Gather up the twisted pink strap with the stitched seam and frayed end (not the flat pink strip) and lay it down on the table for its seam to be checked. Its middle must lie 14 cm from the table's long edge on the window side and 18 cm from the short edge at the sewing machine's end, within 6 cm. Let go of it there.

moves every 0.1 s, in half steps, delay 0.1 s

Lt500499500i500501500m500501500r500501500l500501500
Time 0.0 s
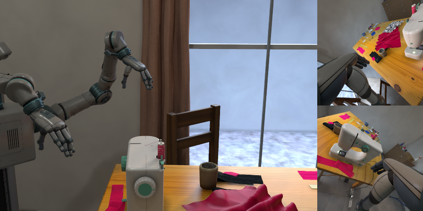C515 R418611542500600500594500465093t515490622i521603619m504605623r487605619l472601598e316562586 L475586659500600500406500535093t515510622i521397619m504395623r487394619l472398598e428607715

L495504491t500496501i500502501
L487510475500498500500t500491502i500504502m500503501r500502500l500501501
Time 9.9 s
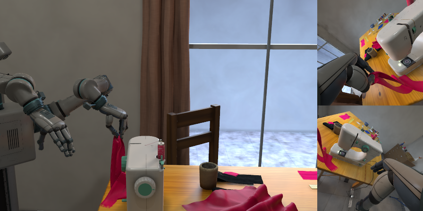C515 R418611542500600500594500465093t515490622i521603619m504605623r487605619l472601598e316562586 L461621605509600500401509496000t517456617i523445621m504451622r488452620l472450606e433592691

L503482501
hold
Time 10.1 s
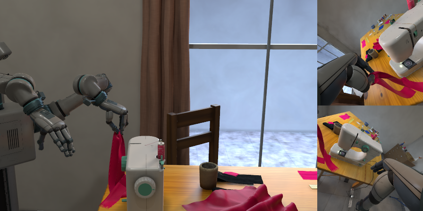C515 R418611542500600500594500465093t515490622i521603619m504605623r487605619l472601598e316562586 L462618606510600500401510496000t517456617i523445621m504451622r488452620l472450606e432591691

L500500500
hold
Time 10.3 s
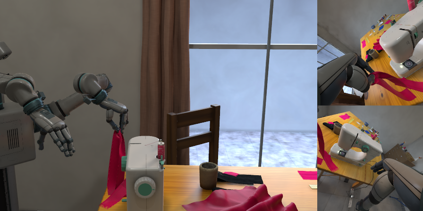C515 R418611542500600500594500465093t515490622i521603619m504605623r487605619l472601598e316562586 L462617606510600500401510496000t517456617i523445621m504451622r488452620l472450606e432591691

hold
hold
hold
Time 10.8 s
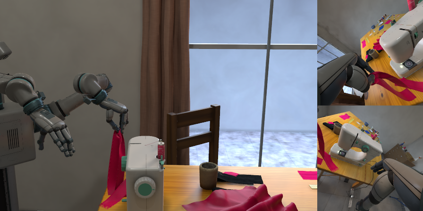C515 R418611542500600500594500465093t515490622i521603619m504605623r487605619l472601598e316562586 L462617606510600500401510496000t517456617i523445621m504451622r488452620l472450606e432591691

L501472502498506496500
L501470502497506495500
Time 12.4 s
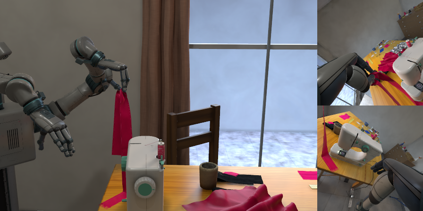C515 R418611542500600500594500465093t515490622i521603619m504605623r487605619l472601598e316562586 L465576608531594488408533520000t517456617i523445621m504451622r488452620l472450606e429587692

L506438504496512488500
L505440502496512488500
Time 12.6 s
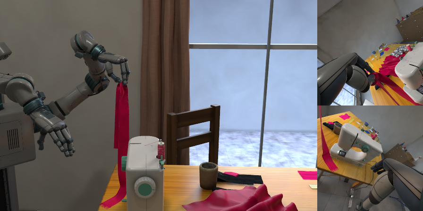C515 R418611542500600500594500465093t515490622i521603619m504605623r487605619l472601598e316562586 L466571608533593487409535523000t517456617i523445621m504451622r488452620l472450606e429586692

L506440504496512488500
L506440504496512488500e498494492
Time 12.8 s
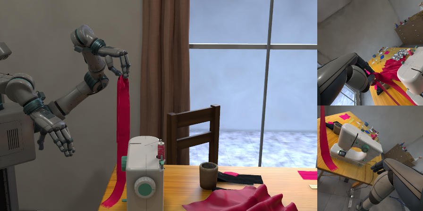C515 R418611542500600500594500465093t515490622i521603619m504605623r487605619l472601598e316562586 L467563608537591484413540527000t517456617i523445621m504451622r488452620l472450606e428585692

L508442503496512488500e499494489
L510444502495512491500e496492488
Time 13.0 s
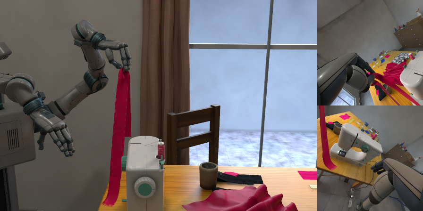C515 R418611542500600500594500465093t515490622i521603619m504605623r487605619l472601598e316562586 L467558609539590481415543530000t517456617i523445621m504451622r488452620l472450606e427584691

L508444503495512491500e495490489
L506448504497510490500e495490489
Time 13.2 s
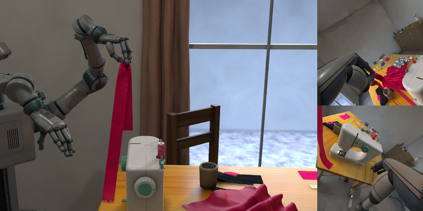C515 R418611542500600500594500465093t515490622i521603619m504605623r487605619l472601598e316562586 L468552609541588478418546533000t517456617i523445621m504451622r488452620l472450606e427583689

L506452504497510490500
L508454503497510490500
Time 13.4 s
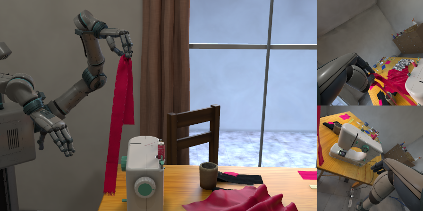C515 R418611542500600500594500465093t515490622i521603619m504605623r487605619l472601598e316562586 L469544609544586475422550537000t517456617i523445621m504451622r488452620l472450606e426582688

L508456503497510490500
L507460501495508491500
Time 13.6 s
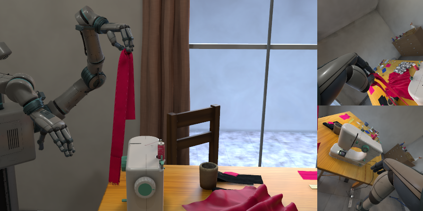C515 R418611542500600500594500465093t515490622i521603619m504605623r487605619l472601598e316562586 L470539609546585473425553539000t517456617i523445621m504451622r488452620l472450606e425581687

L505462502496508493500
L505464502498508492500
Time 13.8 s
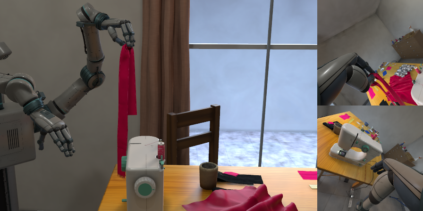C515 R418611542500600500594500465093t515490622i521603619m504605623r487605619l472601598e316562586 L471535609547583470428556541000t517456617i523445621m504451622r488452620l472450606e425579686

L505468502498506492500
L505474502497506495500
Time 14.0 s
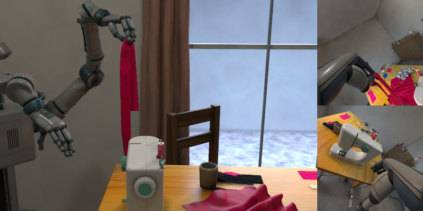C515 R418611542500600500594500465093t515490622i521603619m504605623r487605619l472601598e316562586 L472531610549582469431558543000t517456617i523445621m504451622r488452620l472450606e424578685

L505478502498506496500
L505482502498504496500
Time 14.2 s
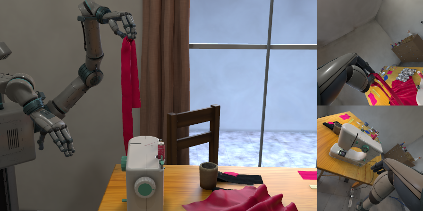C515 R418611542500600500594500465093t515490622i521603619m504605623r487605619l472601598e316562586 L472528610549581467432559544000t517456617i523445621m504451622r488452620l472450606e423577684

L503490501
hold
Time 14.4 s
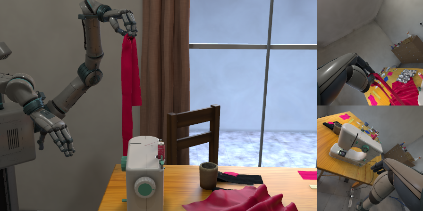C515 R418611542500600500594500465093t515490622i521603619m504605623r487605619l472601598e316562586 L473526610550580466434560545000t517456617i523445621m504451622r488452620l472450606e422576683

hold
L500500500
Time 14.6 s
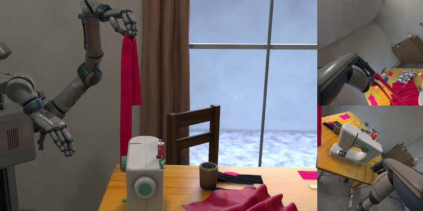C515 R418611542500600500594500465093t515490622i521603619m504605623r487605619l472601598e316562586 L473526610550580466434560544000t517456617i523445621m504451622r488452620l472450606e422576683

hold
hold
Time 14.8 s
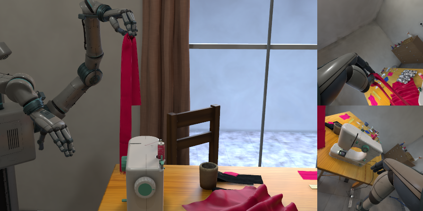C515 R418611542500600500594500465093t515490622i521603619m504605623r487605619l472601598e316562586 L473526610550580466434560544000t517456617i523445621m504451622r488452620l472450606e422576683

hold
hold
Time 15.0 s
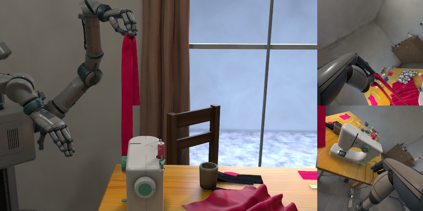C515 R418611542500600500594500465093t515490622i521603619m504605623r487605619l472601598e316562586 L473526610550580466434560544000t517456617i523445621m504451622r488452620l472450606e422576683

hold
hold
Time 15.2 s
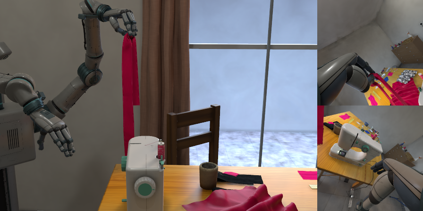C515 R418611542500600500594500465093t515490622i521603619m504605623r487605619l472601598e316562586 L473526610550580466434560544000t517456617i523445621m504451622r488452620l472450606e422576683

hold
hold
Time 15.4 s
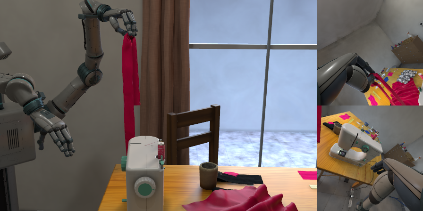C515 R418611542500600500594500465093t515490622i521603619m504605623r487605619l472601598e316562586 L473526610550580466434560544000t517456617i523445621m504451622r488452620l472450606e422576683

hold
hold
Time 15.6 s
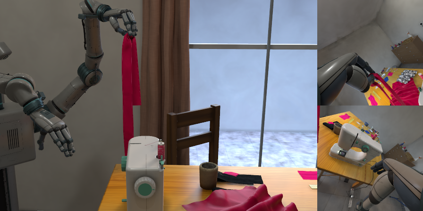C515 R418611542500600500594500465093t515490622i521603619m504605623r487605619l472601598e316562586 L473526610550580466434560544000t517456617i523445621m504451622r488452620l472450606e422576683

hold
hold
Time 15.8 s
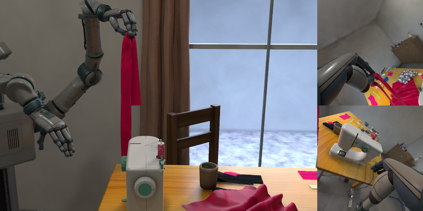C515 R418611542500600500594500465093t515490622i521603619m504605623r487605619l472601598e316562586 L473526610550580466434560544000t517456617i523445621m504451622r488452620l472450606e422576683

hold
hold
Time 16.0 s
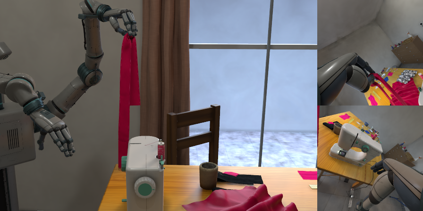C515 R418611542500600500594500465093t515490622i521603619m504605623r487605619l472601598e316562586 L473526610550580466434560544000t517456617i523445621m504451622r488452620l472450606e422576683

hold
hold
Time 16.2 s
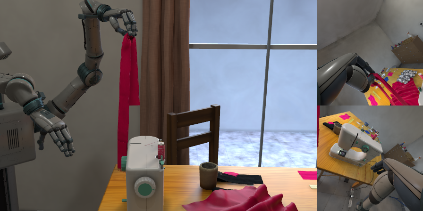C515 R418611542500600500594500465093t515490622i521603619m504605623r487605619l472601598e316562586 L473526610550580466434560544000t517456617i523445621m504451622r488452620l472450606e422576683

hold
hold
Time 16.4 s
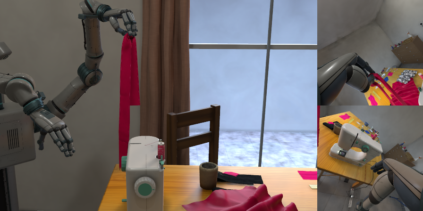C515 R418611542500600500594500465093t515490622i521603619m504605623r487605619l472601598e316562586 L473526610550580466434560544000t517456617i523445621m504451622r488452620l472450606e422576683

hold
hold
